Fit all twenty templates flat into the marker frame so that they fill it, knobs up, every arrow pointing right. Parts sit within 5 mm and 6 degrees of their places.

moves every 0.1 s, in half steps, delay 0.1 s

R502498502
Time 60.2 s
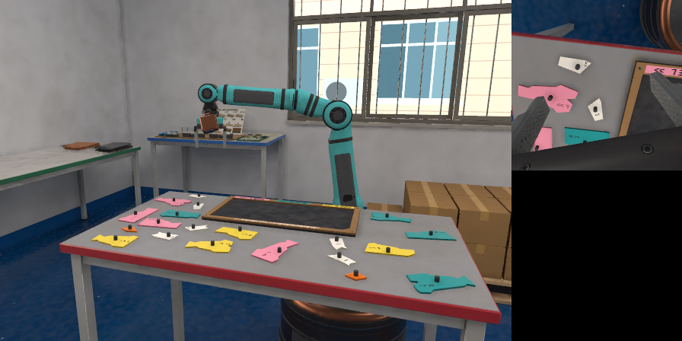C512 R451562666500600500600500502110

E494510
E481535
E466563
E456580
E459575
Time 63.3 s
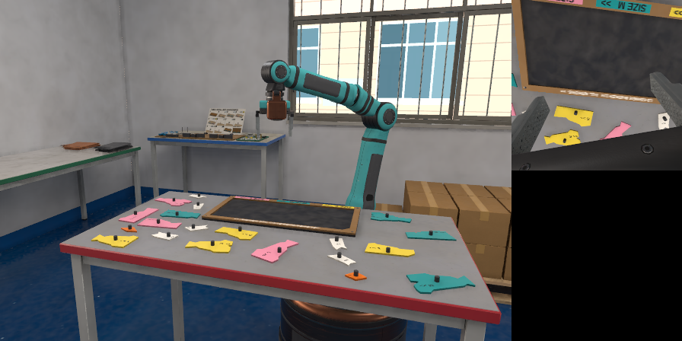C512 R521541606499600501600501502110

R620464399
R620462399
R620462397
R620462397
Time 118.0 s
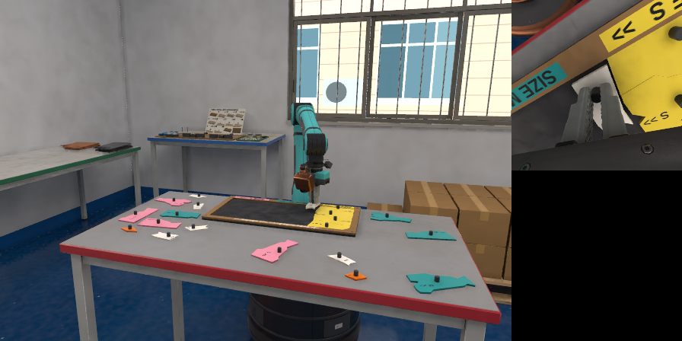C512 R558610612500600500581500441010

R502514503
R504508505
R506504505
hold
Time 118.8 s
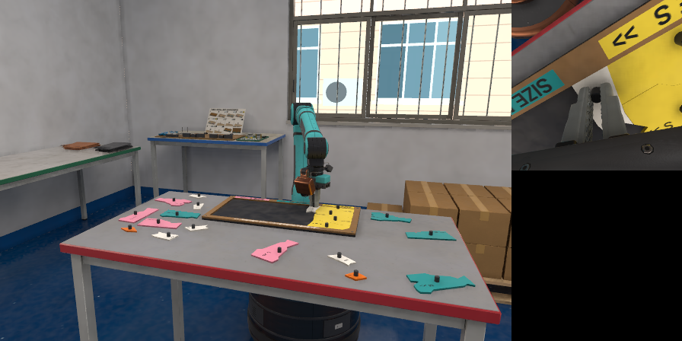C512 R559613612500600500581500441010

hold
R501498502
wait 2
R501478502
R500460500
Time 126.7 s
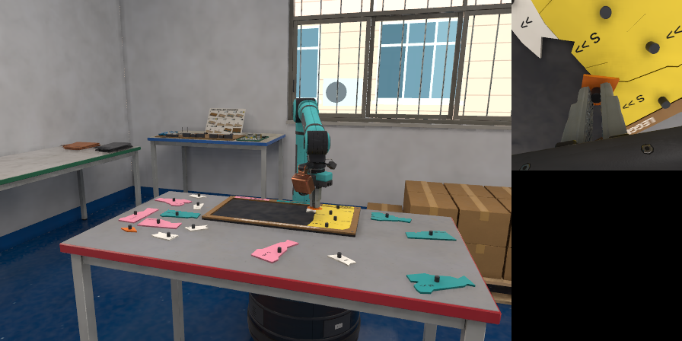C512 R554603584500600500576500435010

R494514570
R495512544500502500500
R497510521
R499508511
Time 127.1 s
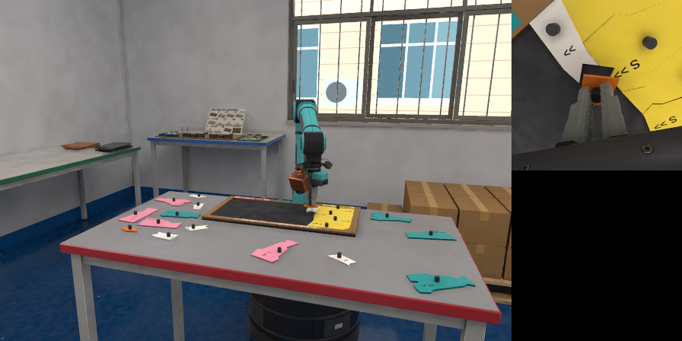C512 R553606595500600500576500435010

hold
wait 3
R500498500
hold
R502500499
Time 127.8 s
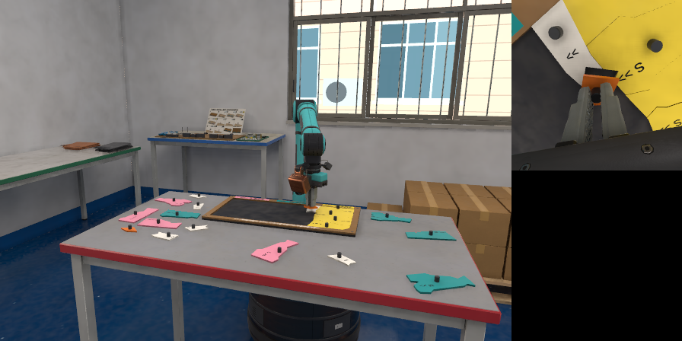C512 R553607596500600500575500434010

hold
hold
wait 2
R501508502
R501520502
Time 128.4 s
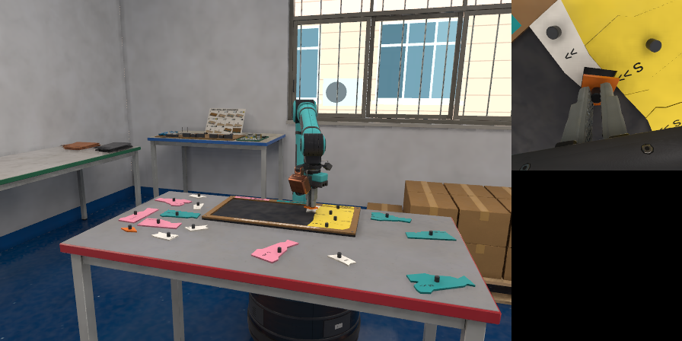C512 R554607595500600500575500434010

R501526502
R500524503
R500518503
R500512503
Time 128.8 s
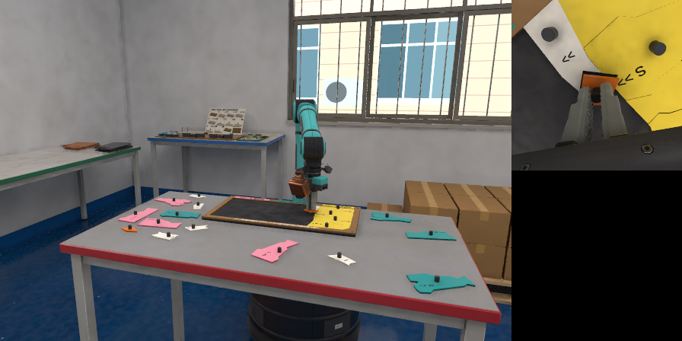C512 R554611595500600500575500434010

R501508502
R504504502
hold
hold
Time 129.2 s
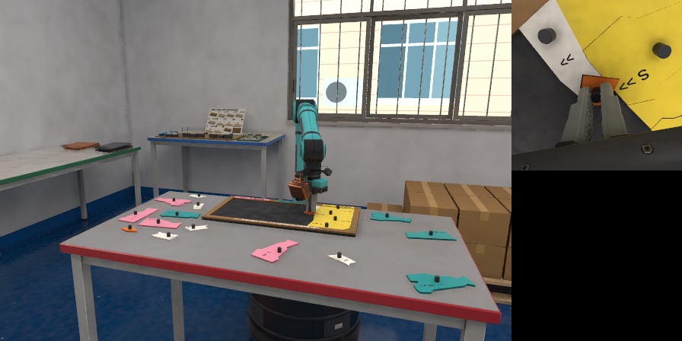C512 R554613595500600500575500434010

hold
R501498502500500500518
hold
hold
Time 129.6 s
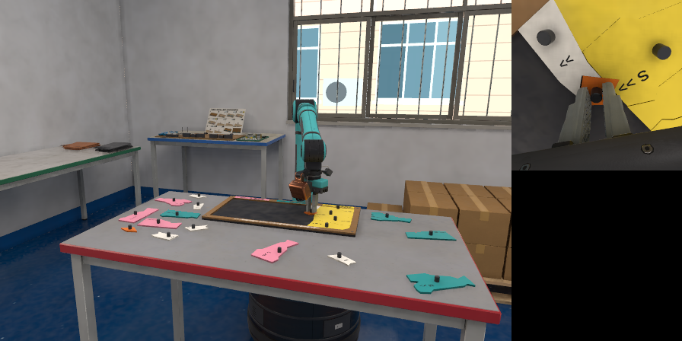C512 R554613595500600500575500434025

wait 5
R500498503
hold
hold
R500478503
R498462501
R489456499
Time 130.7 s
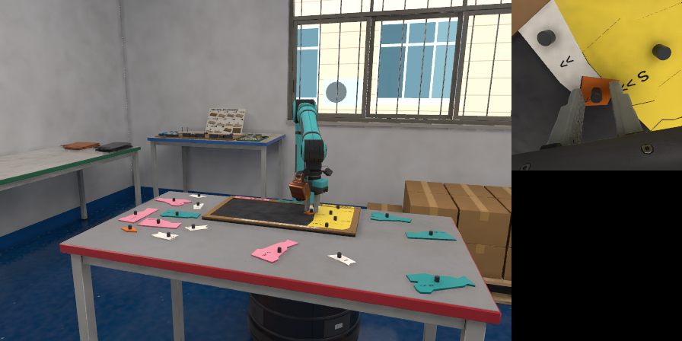C512 R554613596500600500575500434028

R472464492
R438472480500504500500
R403474468500506500500
R371478459500508500500
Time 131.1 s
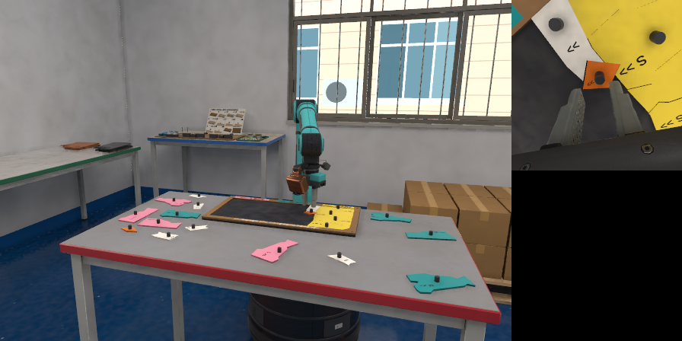C512 R550606594500600500575500434028

R352480452500508500500
R344484451500508500500
R342488448499510501500
R341492450500510503500
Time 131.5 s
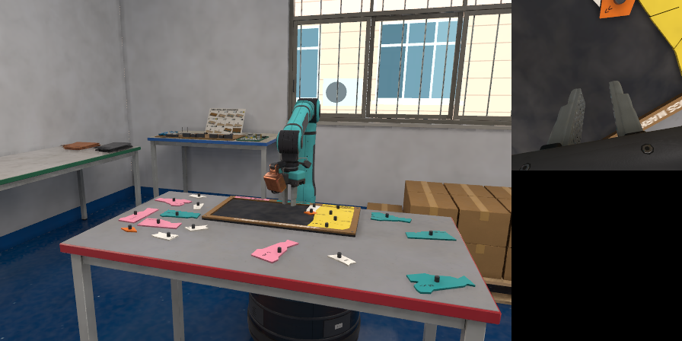C512 R529603587501600500572499431028

R342494451500510503500
R341496450500508503500
R340498450500508503500
R341500450500508503500
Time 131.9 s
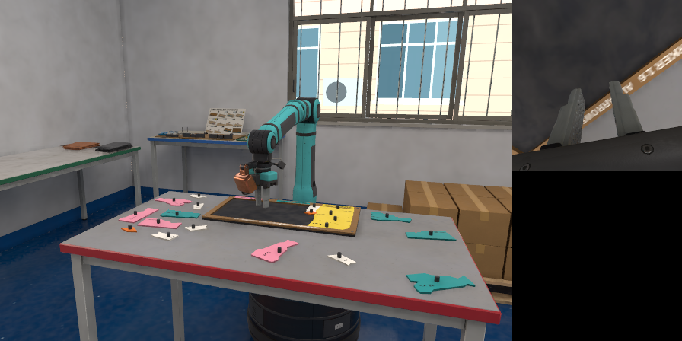C512 R504602579501600500568499427028

R342504450500510503500
R341506449499510501500
R343508448499510502500
R350510452499508502500
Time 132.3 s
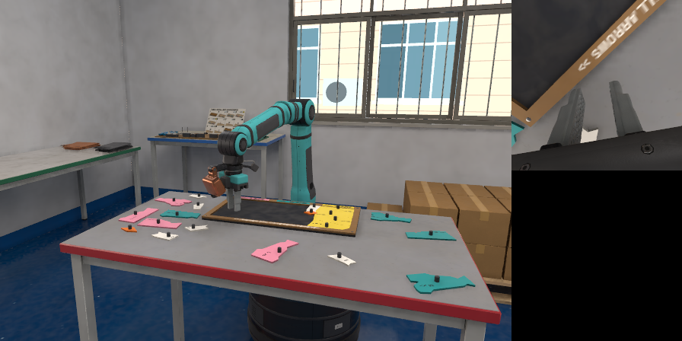C512 R478603570501600500565500424028

R362512454500508503500
R384514463500506503500
R408514471500506503500
R439514481
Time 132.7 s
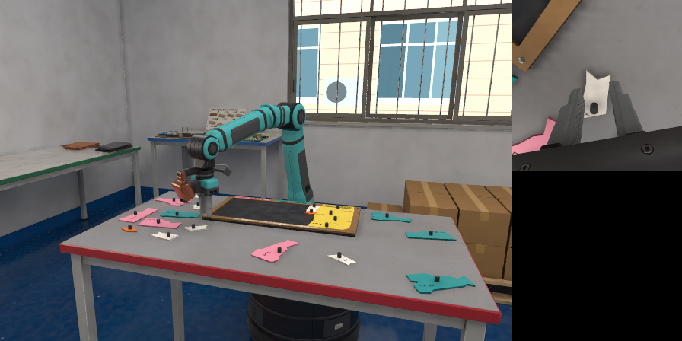C512 R455605563501600500561500421028

R464510488
hold
R497502498500500500500
R500498500
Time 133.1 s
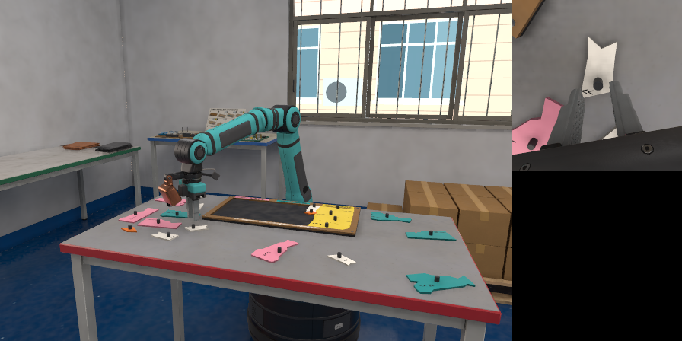C512 R447607560500600500560500420028

R502498501
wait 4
R504496501
hold
hold
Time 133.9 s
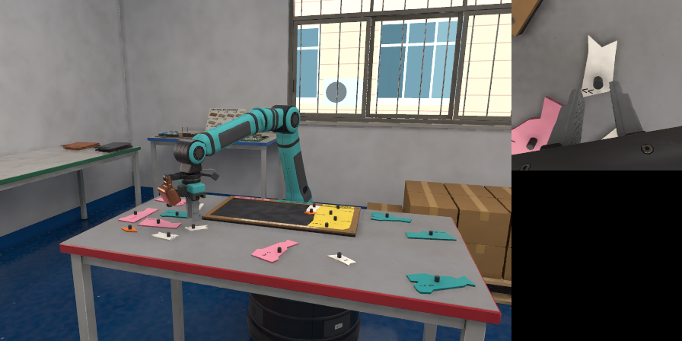C512 R447608560500600500560500420028

R503518500
R504536498
R504546498
R504538501
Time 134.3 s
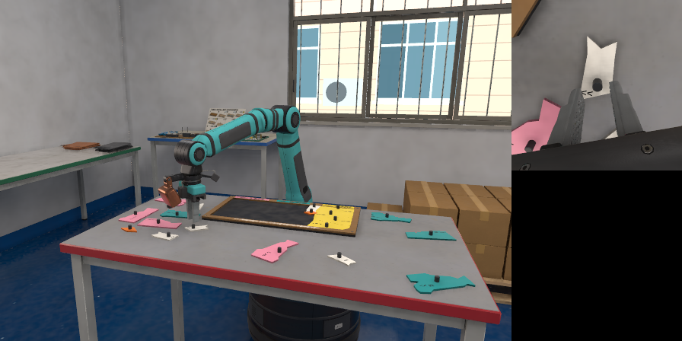C512 R447610560500600500560500420028

R503522502
hold
hold
hold
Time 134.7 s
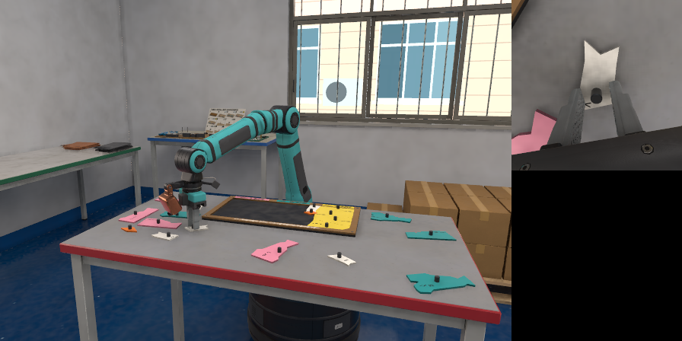C512 R447615560500600500560500420028

hold
R503498500500500500472
hold
hold
R502496501
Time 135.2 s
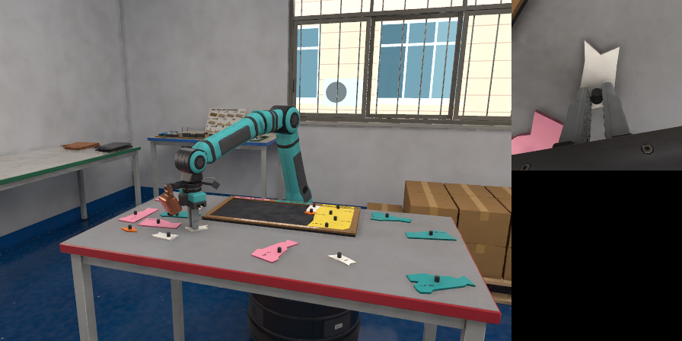C512 R447615559500600500560500420011

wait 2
R502468501
R504442501
R515436504499498502500
R532448507499492502500
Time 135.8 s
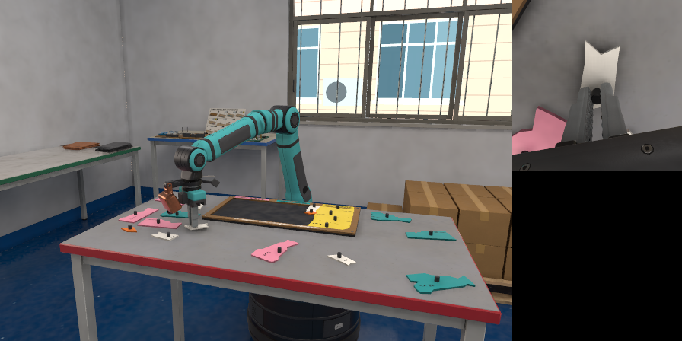C512 R447612559501600500560500420010

R571464515500480500500
R609470522500470500500
R641474532500462500500
R659476534500456500500
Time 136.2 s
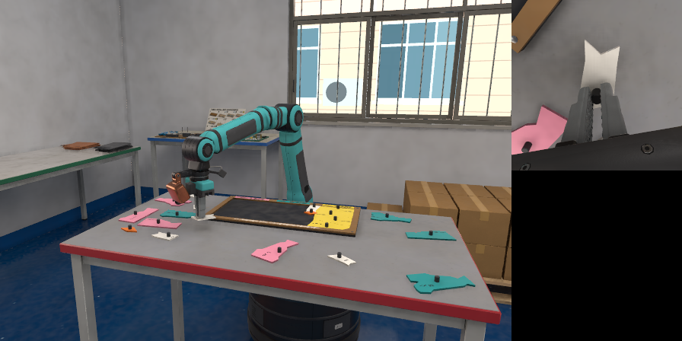C512 R456605561500600500566500425010

R667482536500454500500
R669486536500454497500
R671492536500454497500
R671494538501454497500
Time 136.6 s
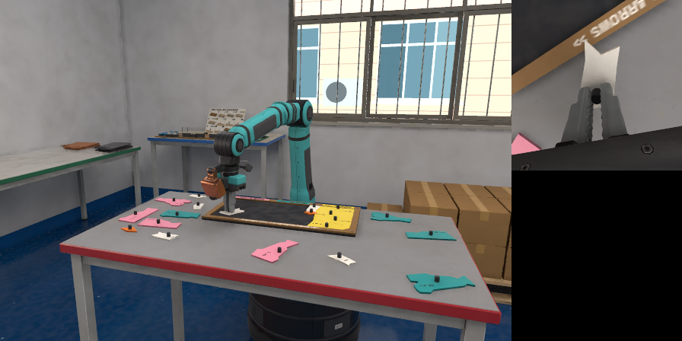C512 R481602566499600500583501444010

R671498538499452498500
R672500538499452498500
R671502538499452498500
R669506536499454498500
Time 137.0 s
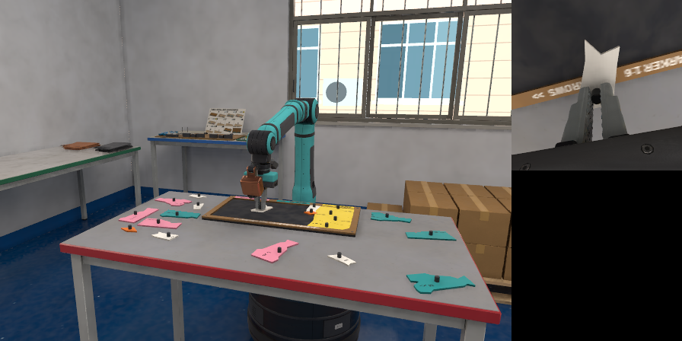C512 R509602572499600500594501467010

R661508534499456498500
R650512532500458498500
R627514528502464498500
R600514522500472498500
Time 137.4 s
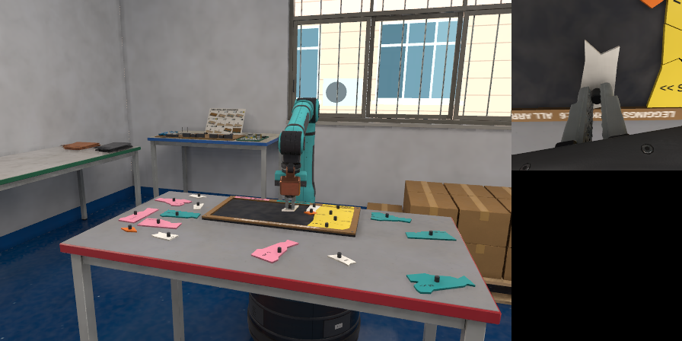C512 R535603577499600500600501492010

R569514516500482498500
R540512510500490498500
R520512507
R508508502
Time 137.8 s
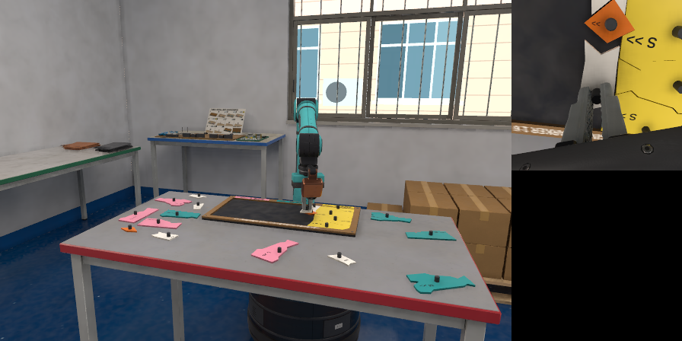C512 R548606580500600500600500505010

hold
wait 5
R498500502
hold
hold
